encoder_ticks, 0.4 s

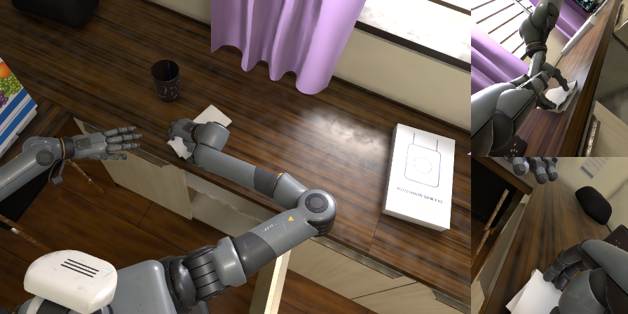R joints 14 93 -29 128 67 -33 21, 532 -279 791, 11 5 -99, 86 50 12, 50, tips 17 15 124, 27 82 125, 6 83 125, -15 79 121. L joints 65 52 -65 104 120 -33 -59, 549 -66 817, 17 -45 -87, 12 89 -44, 28, tips 58 -103 74, 33 -142 96, 6 -153 101, -22 -144 97. Torso joints 492. Camera -48 -201 1883, 39 -19 -90, -33 -94 5
2204,3106,1719,3500,2815,1674,2287,50,17,15,124,27,82,125,6,83,125,-15,79,121,2788,2637,1308,3228,3410,1676,1381,28,58,-103,74,33,-142,96,6,-153,101,-22,-144,97,492

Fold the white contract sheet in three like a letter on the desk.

2205,3104,1718,3499,2816,1672,2286,48,17,15,124,27,79,125,6,79,125,-15,74,121,2788,2637,1308,3228,3410,1676,1382,28,58,-103,73,33,-142,96,6,-153,102,-22,-144,97,492
